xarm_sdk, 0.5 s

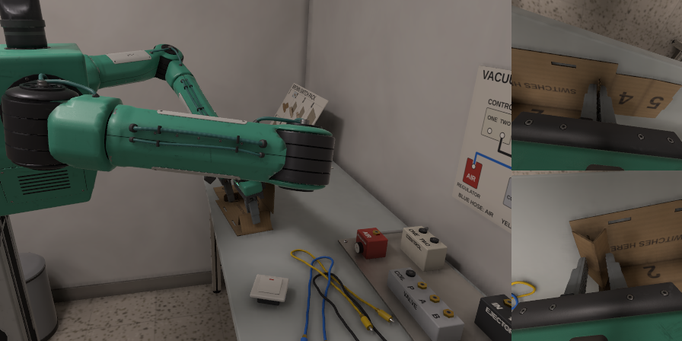R 516 -63 38, 18 -1 -98, 9 100 0, 28. L 520 117 16, 21 -2 -98, 12 99 0, 3. Base. Camera 117 -922 541, 40 84 -36, 91 -42 1
right.set_servo_cartesian([515.7, -62.9, 38.0, 179.8, 10.7, 174.8])
right.set_gripper_position(215)
left.set_servo_cartesian([520.1, 117.0, 16.4, 179.9, 12.3, 173.2])
left.set_gripper_position(21)
base.move(0.0, 0.0, 0.0)

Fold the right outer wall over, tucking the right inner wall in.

right.set_servo_cartesian([516.1, -67.6, 29.5, 179.8, 10.7, 174.8])
right.set_gripper_position(133)
left.set_servo_cartesian([519.7, 117.2, 7.0, 179.9, 12.1, 173.2])
left.set_gripper_position(37)
base.move(0.0, -0.1, 0.0)
